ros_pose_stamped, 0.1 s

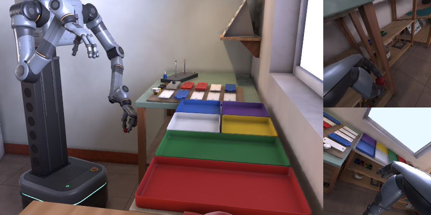R 454 -247 1041, 0 0 -100, 100 0 0, 96, tips 17 -13 122, 29 106 123, 6 107 125, -18 107 121. L 471 36 607, -4 -31 -95, -99 11 1, 7, tips 17 -28 124, 25 -59 125, 6 -45 63, -14 -43 56. Base. Camera 1394 -1301 1198, -45 85 -28, 88 47 0
right_pose: {position: {x: 0.4536, y: -0.2470, z: 1.0406}, orientation: {x: -0.707, y: -0.707, z: 0.000, w: 0.000}}
right_gripper: {position: 0.0960}
right_thumb: {thumb_x: 0.0168, thumb_y: -0.0126, thumb_z: 0.1220}
right_index: {index_x: 0.0291, index_y: 0.1060, index_z: 0.1235}
right_middle: {middle_x: 0.0056, middle_y: 0.1069, middle_z: 0.1246}
right_ring: {ring_x: -0.0180, ring_y: 0.1068, ring_z: 0.1211}
left_pose: {position: {x: 0.4708, y: 0.0357, z: 0.6068}, orientation: {x: 0.658, y: -0.736, z: 0.105, w: 0.121}}
left_gripper: {position: 0.0072}
left_thumb: {thumb_x: 0.0165, thumb_y: -0.0283, thumb_z: 0.1237}
left_index: {index_x: 0.0246, index_y: -0.0591, index_z: 0.1246}
left_middle: {middle_x: 0.0056, middle_y: -0.0449, middle_z: 0.0634}
left_ring: {ring_x: -0.0136, ring_y: -0.0432, ring_z: 0.0564}
base: {forward: 0.0000, left: 0.0000, turn_left: 0.000}

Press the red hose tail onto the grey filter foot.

right_pose: {position: {x: 0.4535, y: -0.2468, z: 1.0415}, orientation: {x: -0.707, y: -0.707, z: 0.000, w: 0.000}}
left_pose: {position: {x: 0.4709, y: 0.0359, z: 0.6076}, orientation: {x: 0.658, y: -0.736, z: 0.105, w: 0.121}}
left_gripper: {position: 0.0000}
left_thumb: {thumb_x: 0.0199, thumb_y: -0.0395, thumb_z: 0.1210}
left_index: {index_x: 0.0235, index_y: -0.0495, index_z: 0.1217}
left_middle: {middle_x: 0.0056, middle_y: -0.0449, middle_z: 0.0633}
left_ring: {ring_x: -0.0135, ring_y: -0.0433, ring_z: 0.0564}
base: {forward: -0.0001, left: 0.0000, turn_left: 0.000}
